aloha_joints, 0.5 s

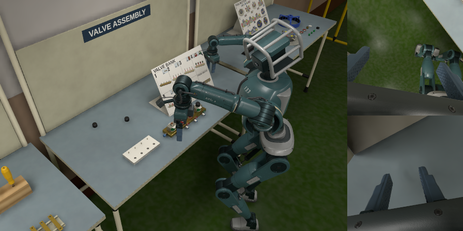R joints 76 98 -75 112 93 -90 -27, 322 -482 898, -1 2 -100, 66 -75 -2, 44. L joints -9 136 19 78 134 -103 5, 395 427 1188, 0 0 -100, 0 -100 0, 110. Torso joints 321. Base. Camera 280 1315 2039, 12 -74 -66, -99 -16 0
[-0.160, 2.372, 0.337, 1.366, 2.340, -1.791, 0.095, 1.00, 1.323, 1.712, -1.317, 1.953, 1.624, -1.569, -0.478, 0.40, 0.321, 0.000, 0.000, 0.000]

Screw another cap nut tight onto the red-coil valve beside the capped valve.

[-0.160, 2.372, 0.337, 1.366, 2.340, -1.792, 0.094, 1.00, 1.333, 1.324, -1.256, 1.247, 1.495, -1.636, -0.821, 0.40, 0.321, 0.000, 0.000, 0.000]
